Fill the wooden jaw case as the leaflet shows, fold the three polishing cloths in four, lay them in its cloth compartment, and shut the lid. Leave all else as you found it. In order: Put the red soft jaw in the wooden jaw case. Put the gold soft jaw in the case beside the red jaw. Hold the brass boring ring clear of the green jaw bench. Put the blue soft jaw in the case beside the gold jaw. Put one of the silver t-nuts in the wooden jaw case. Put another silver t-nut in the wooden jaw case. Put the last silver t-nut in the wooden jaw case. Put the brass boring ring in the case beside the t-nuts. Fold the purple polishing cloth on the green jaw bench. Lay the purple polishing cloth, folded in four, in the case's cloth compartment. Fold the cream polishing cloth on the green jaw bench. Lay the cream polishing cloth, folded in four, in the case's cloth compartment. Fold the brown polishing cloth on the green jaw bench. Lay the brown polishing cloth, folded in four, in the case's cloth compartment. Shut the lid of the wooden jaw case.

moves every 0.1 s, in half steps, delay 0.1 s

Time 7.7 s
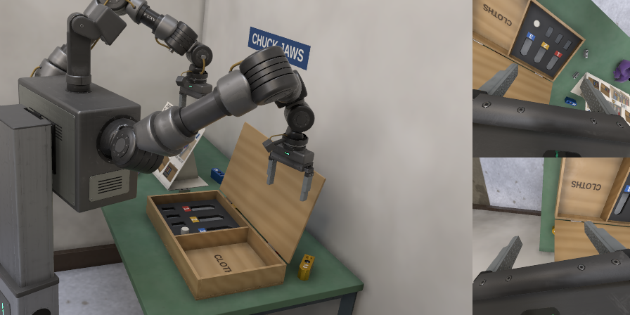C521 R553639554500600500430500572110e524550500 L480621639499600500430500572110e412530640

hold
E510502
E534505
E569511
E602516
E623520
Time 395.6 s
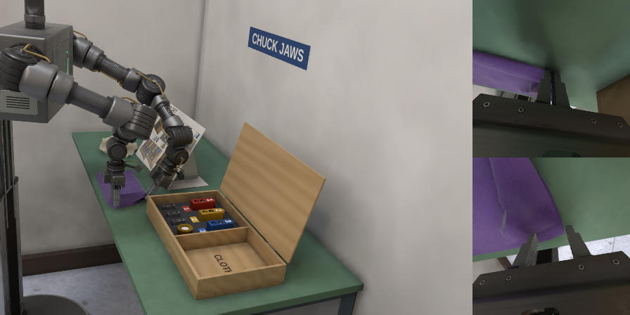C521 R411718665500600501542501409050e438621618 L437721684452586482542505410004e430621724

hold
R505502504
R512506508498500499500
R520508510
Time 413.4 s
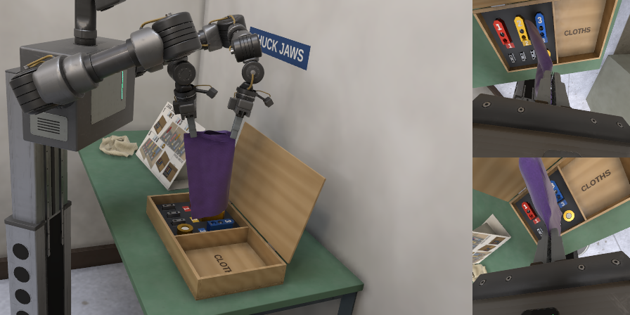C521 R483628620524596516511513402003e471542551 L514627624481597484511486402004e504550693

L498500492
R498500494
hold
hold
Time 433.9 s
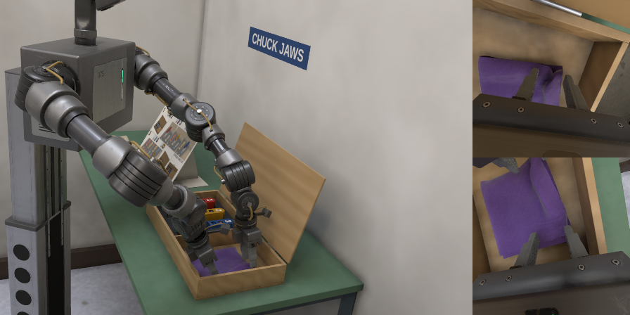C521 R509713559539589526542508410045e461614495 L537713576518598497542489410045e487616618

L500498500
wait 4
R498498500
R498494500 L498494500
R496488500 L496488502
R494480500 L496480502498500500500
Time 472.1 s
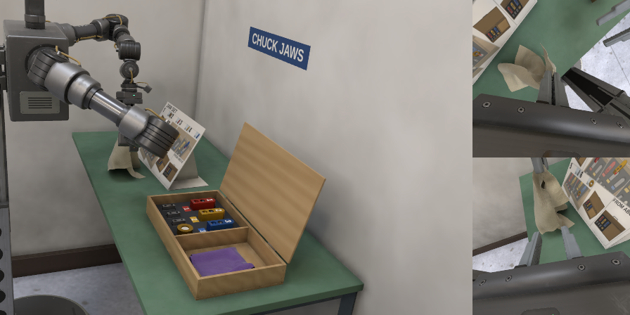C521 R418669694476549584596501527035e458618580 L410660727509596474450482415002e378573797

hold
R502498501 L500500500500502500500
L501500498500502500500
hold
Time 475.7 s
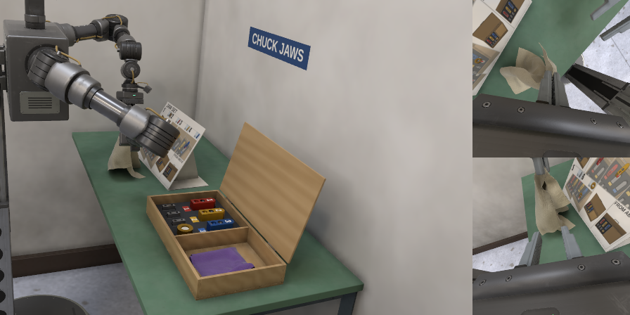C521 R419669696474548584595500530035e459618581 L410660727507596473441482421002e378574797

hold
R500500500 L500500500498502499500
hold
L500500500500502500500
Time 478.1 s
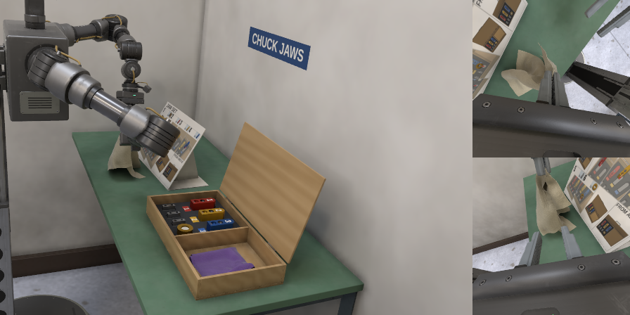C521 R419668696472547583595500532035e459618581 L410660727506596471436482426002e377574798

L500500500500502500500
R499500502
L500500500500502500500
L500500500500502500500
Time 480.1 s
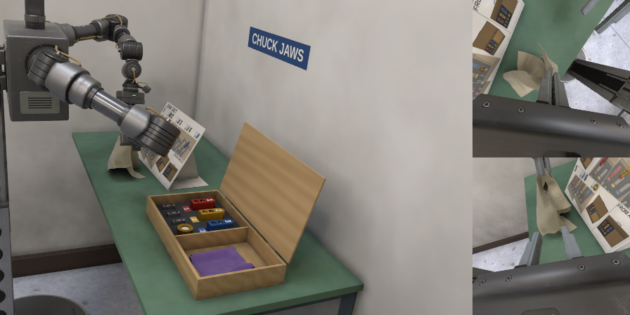C521 R418669697471547583594500533035e459618582 L410660727505596471431482430002e377574798

hold
R503498500 L500500500498502499500
R503498500503500500500 L503500500497504500500
hold
L500500500498502499500
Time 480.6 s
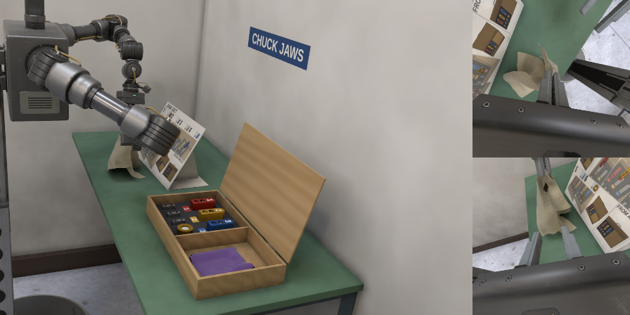C521 R419668697471547583594500533035e459618582 L410660727505595470430482431002e377574798

R502500501 L498500499
L498500499500502500500
L500500500500502500500
L500500500500502500500
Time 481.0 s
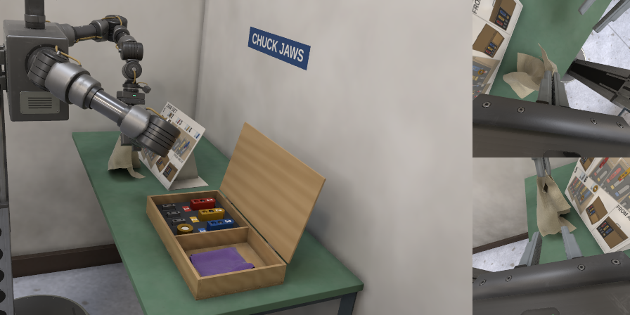C521 R419668697471547583594500533035e459618582 L410660727505595470429482432002e377575798

L500500500500502500500
L500500500500502500500
L500500500500502500500
R499500502 L499498502500502500500
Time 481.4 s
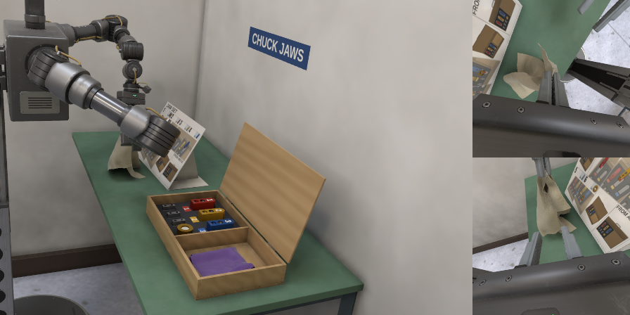C521 R419668697471547583594500533035e459618582 L410660727504595470429482432002e377575798

L497498500500502500500
hold
R500500500500498500500 L500500500500502500500
hold
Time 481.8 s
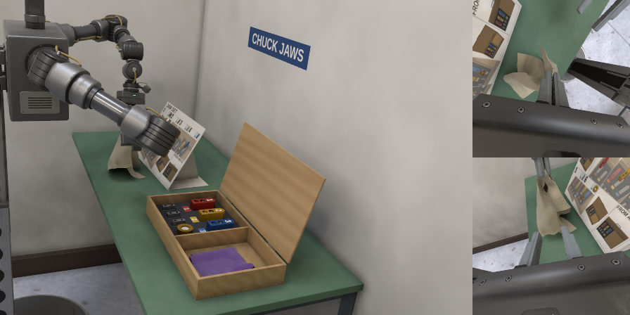C521 R419668697471547583594500533035e459618582 L410660727504595470428482433002e377574798

L500500500500504500500
hold
R499498502
hold
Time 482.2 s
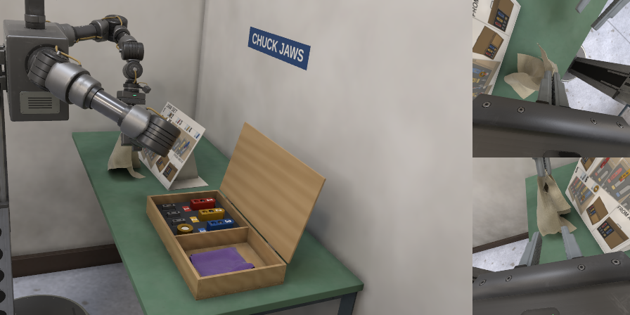C521 R419669697470547583594500534035e459618582 L410660727504595469427482434002e377574798

L500500500498502499500
hold
hold
L500500500500502500500
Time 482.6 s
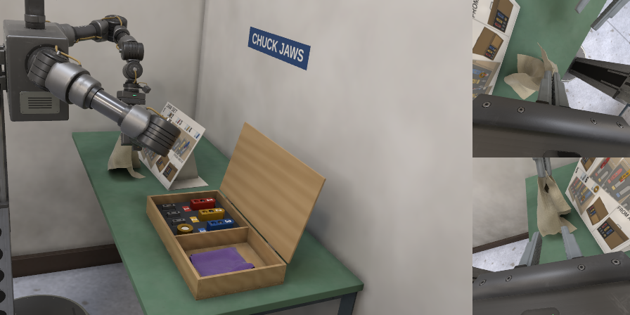C521 R419668698470547583594500534035e459618582 L410660727504595469426482435002e376575798

R500500500502498501500
hold
L498500499501502498500
hold
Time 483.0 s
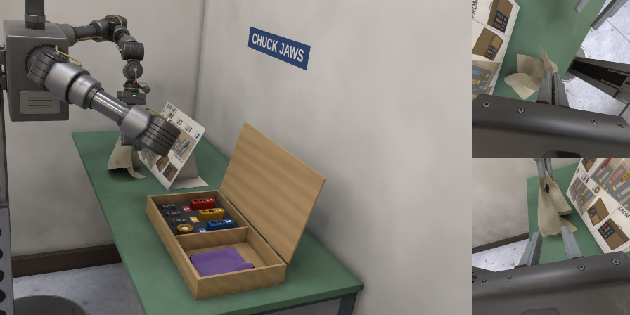C521 R419668698469546583594500535035e459618582 L410660727503595469426482436002e377575798

R499500502 L498498499500504500500
L500498500
Le501492498
L500500500500502500500
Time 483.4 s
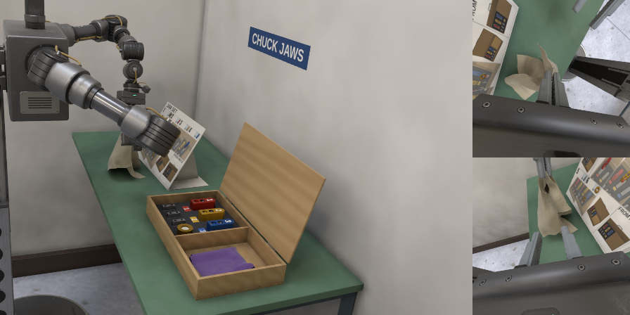C521 R419668698469546583594500535035e459618582 L410660727503595469424482437002e377575798

hold
R500500500
L500500500500502500500
hold
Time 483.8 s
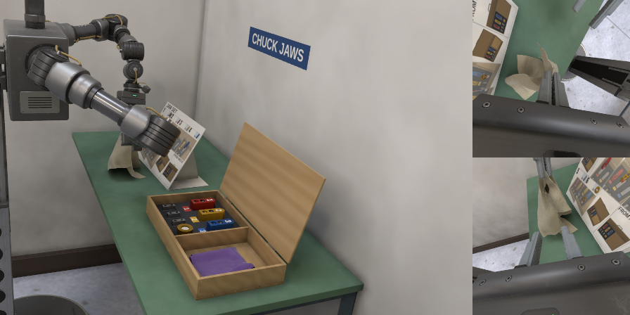C521 R419668698469546583594500535035e459618583 L410660727503595469424482438002e377574798

R499500502500498500500
L500500500500502500500
hold
R500500500
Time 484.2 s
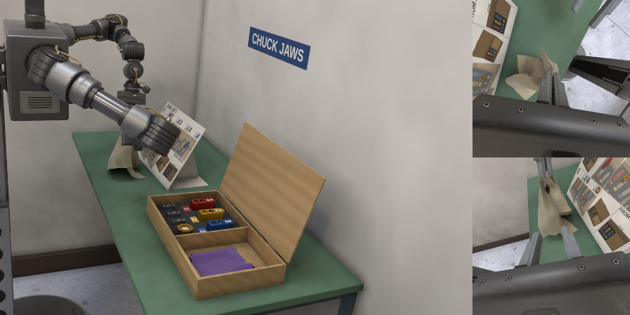C521 R419668698468546583593500536035e459618583 L410660727502595469423482439002e377574798

L498500499498502499500
hold
hold
L500498500501502498500
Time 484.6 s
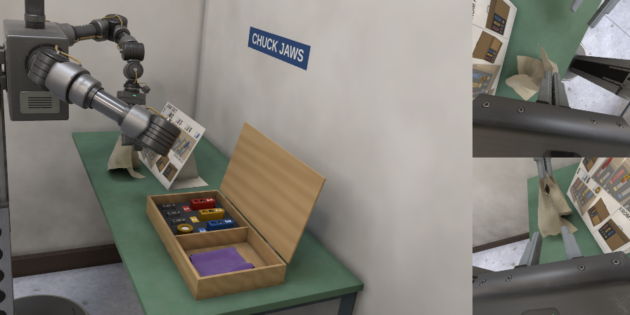C521 R419668698468546583593500536035e459618583 L410660727503595468422482440002e377574798

hold
R500500500 L500500500500504500500
hold
R500500503 L500500500500502500500
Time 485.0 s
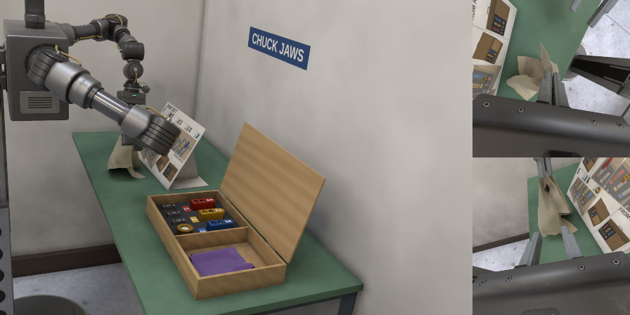C521 R419668698468546583593500536035e459618583 L410660727502595468421482441002e377574798

R500500503502498501500
L498498499500502500500
L498500499500502500500
hold
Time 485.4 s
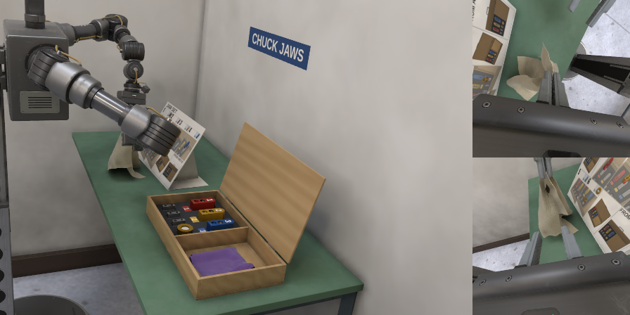C521 R419668699467545583593500537035e459618583 L410660727502595468421482442002e377574798

L500500500500502500500
hold
R499500502 L500500500500502500500
L500500500500502500500
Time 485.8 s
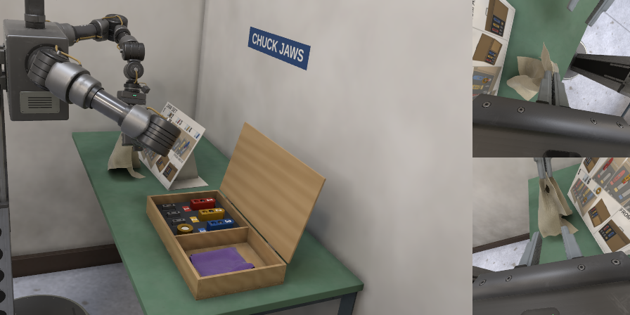C521 R419668699467545583593500537035e459618583 L410660727502595468420482442002e377574798

hold
L500500500500502500500
hold
R502498501500498500500 L499500502500504500500
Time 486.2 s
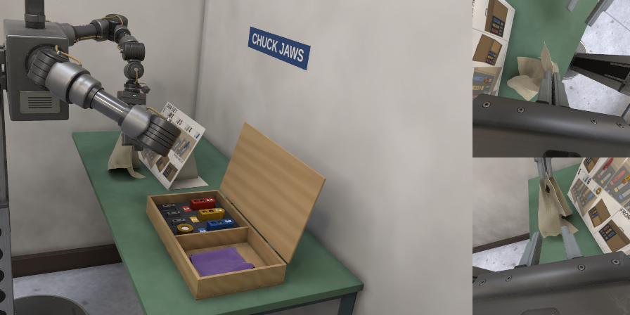C521 R419668699467545583593500537035e459618583 L410660727501595468419482444002e377574798

hold
hold
R499500502
L498498499500502497500
hold
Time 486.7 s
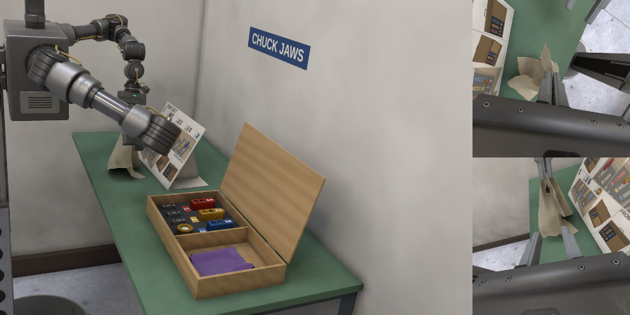C521 R419668699466545583593501537035e460618584 L410660727501595468419482445002e377574798

hold
L500500500500502500500
hold
hold
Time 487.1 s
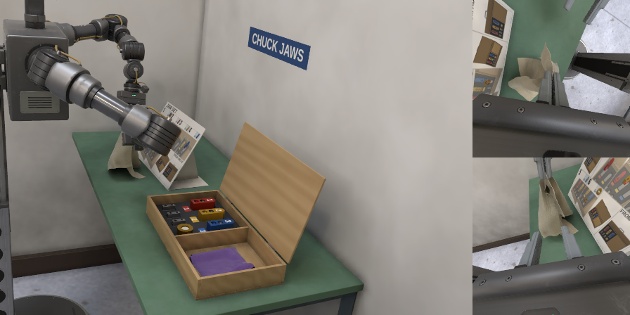C521 R419668699466545583593500537035e460618584 L410660727502595468418483446002e377574798

R500500500
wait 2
R499500502500498500500 L501500498
R499502502 L503500500502502501500
hold
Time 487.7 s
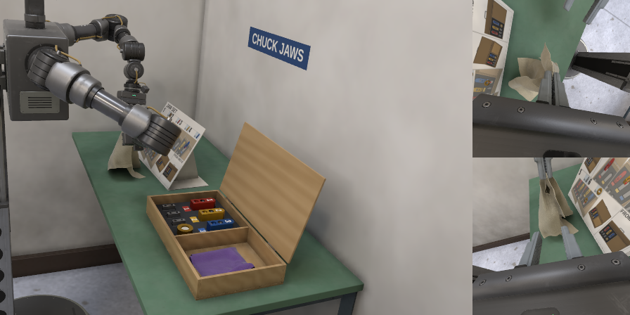C521 R419668699466545583593500538035e460618584 L410660727501595468418483446002e377574798

R500502500500498500500
R500500500 L498500499500502500500
hold
hold
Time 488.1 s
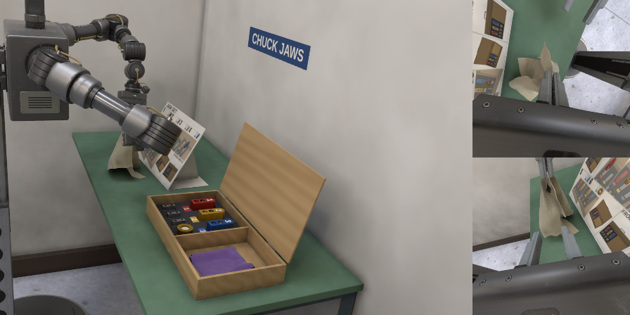C521 R419669699465545582592501539035e460618584 L410660727500595469417483447002e378574797

L500498500500502500500
hold
L500500500500502500500
L500500500500502500500
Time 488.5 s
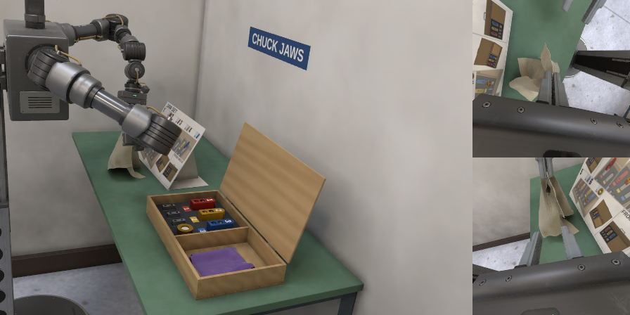C521 R419669699465545582592500539035e460618584 L410660727500595469416483448002e378573797

R500498503500498500500
L500500500500502500500
hold
L499500502498504499500
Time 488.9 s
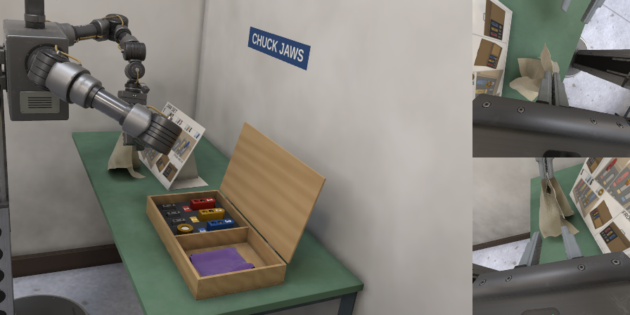C521 R419668700464545582592500540035e460618585 L410660727500595469416483449002e378573797

hold
hold
hold
L498500499500502500500
hold
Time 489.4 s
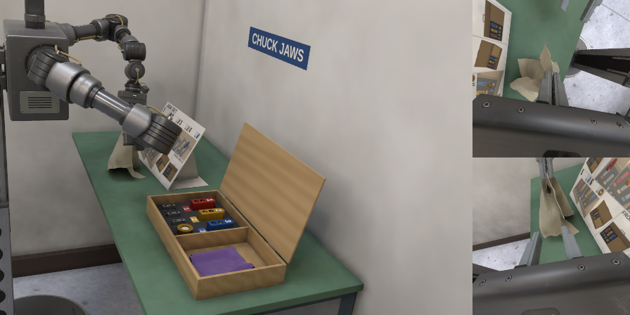C521 R419668700464545582592500540035e460618585 L410660727500595468415483450002e377574798

R500500500
R499500502503498500500 L500500500500502500500
hold
L500500500500502500500
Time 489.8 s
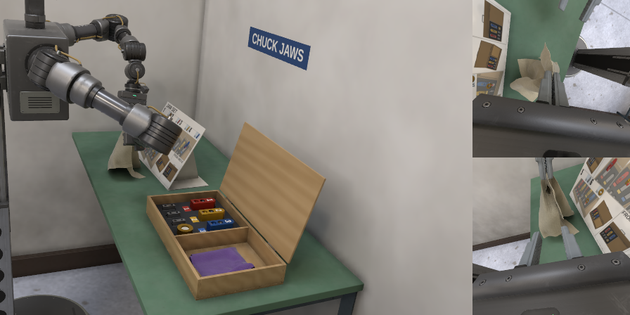C521 R419668700464545582592500540035e460618585 L410660727499595468414483451002e378574797

R502500501 L500498500500502500500
hold
L500498500500502500500
L500500500500502500500
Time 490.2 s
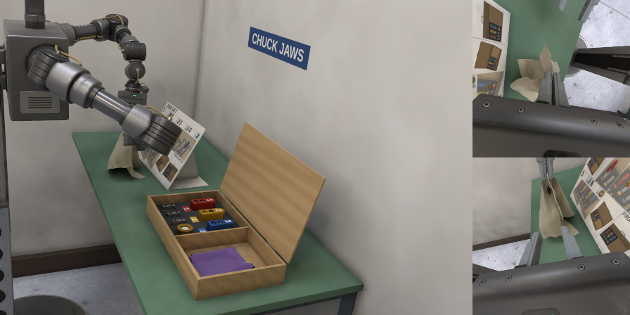C521 R419668700464544582591500541035e460618585 L410660727499595468414483452002e378574797

hold
L500500500500502500500
hold
R499500502 L500500500500502500500
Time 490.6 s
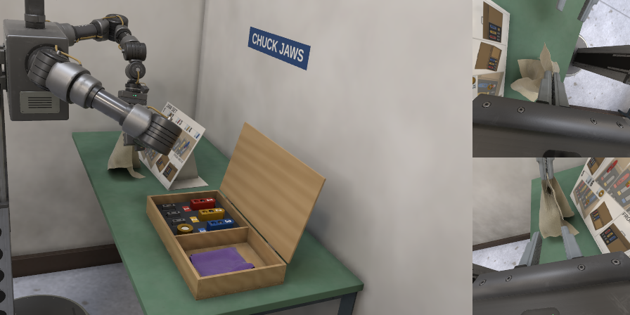C521 R419668700464544582591500541035e460618585 L410660727499595468413483453002e378574797

hold
R499500502500498500500 L498500499500504500500
hold
R502500501
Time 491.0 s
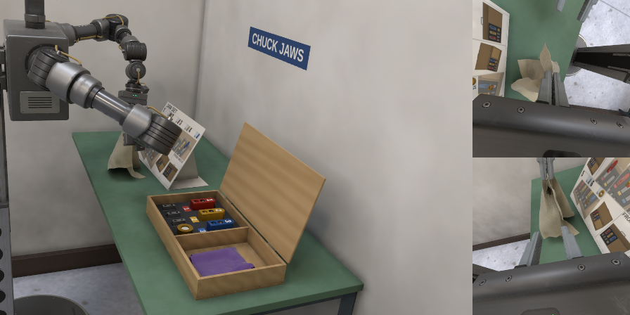C521 R419668700463544582591500541035e460618585 L410660727498595468413483454002e378574797

hold
L500500500501502498500
hold
hold
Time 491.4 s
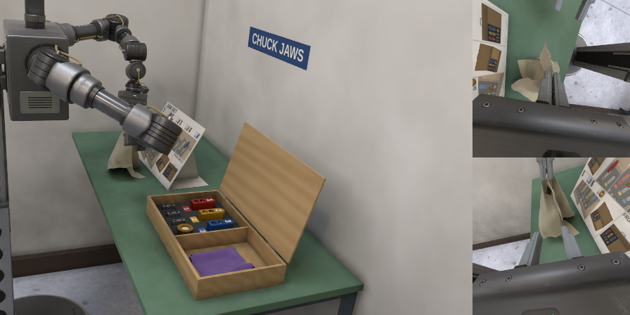C521 R419669701463544582591500541035e460618586 L410660727498595468412483455002e378574797

L500500500498502499500
hold
R499498502 L500500500500502500500
L500498500500502500500
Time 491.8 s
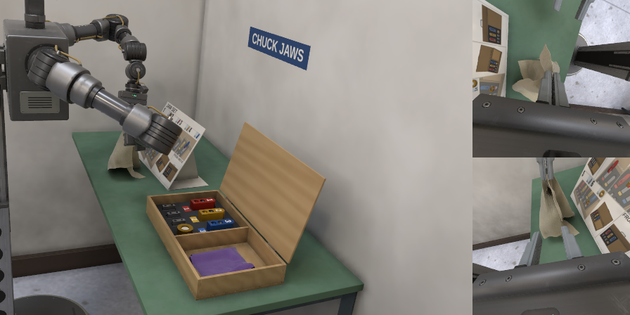C521 R419669701463544582591500541035e460618586 L410660727498595468411484457002e378574797

R499500502502498501500
Re505492504 L500500500500502500500
R500500500 L498500499500502500500
hold
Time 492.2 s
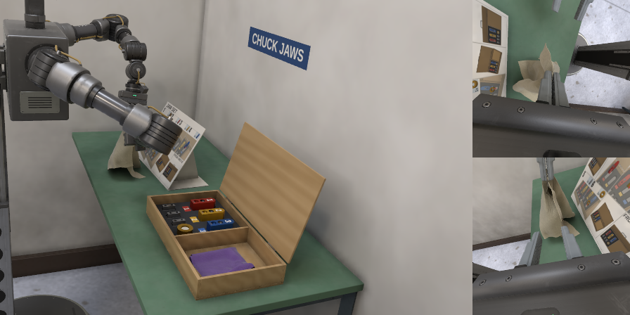C521 R419669701462543582591500542035e460618586 L410660727498595468411484457002e378574797

L499500502500502500500
R500500500 L499500502500502500500
L500500500500502500500
R502500501 L498500499500502500500
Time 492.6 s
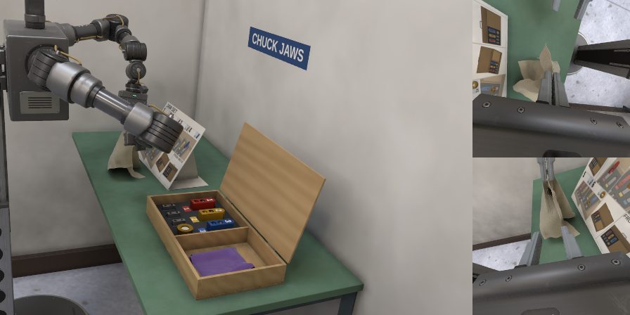C521 R419668701462543582591500542035e461617586 L410660727498595468410484459002e378574797

hold
L500500500500504500500
R499500502
R499500502500498500500
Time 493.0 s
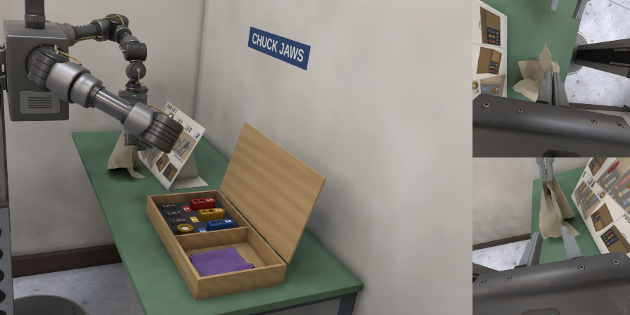C521 R419668701462543582591500542035e461617587 L410660727497595468410484460002e378574797

hold
L498498499500502500500
hold
hold
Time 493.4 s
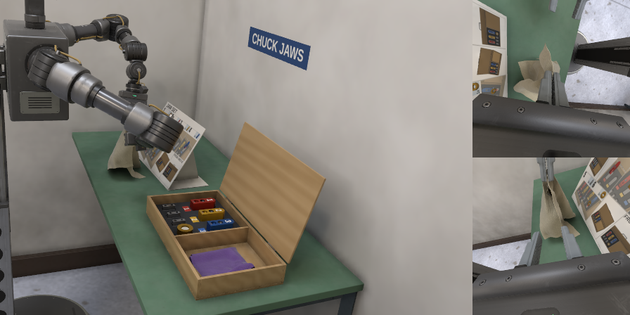C521 R419668701461543581590500543035e461617587 L410660727497595468409484461002e378573797

L500500500498502499500
hold
L499500502500502500500
R500500503 L500500500500502500500
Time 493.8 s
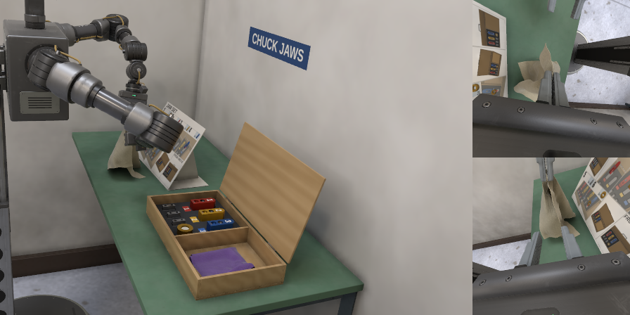C521 R419668701461543581590500543035e461617587 L410660727497594467409484462002e378574797

L500500500
L500500500500502500500
L500500500500502500500
R500498500500498500500
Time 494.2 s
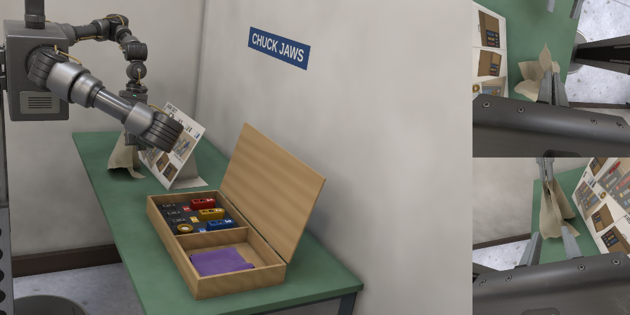C521 R419668702461543581590500543035e461617587 L410660727496594467408484463002e378574797

L500500500500502500500
hold
R499500502 L500500500500502500500
hold
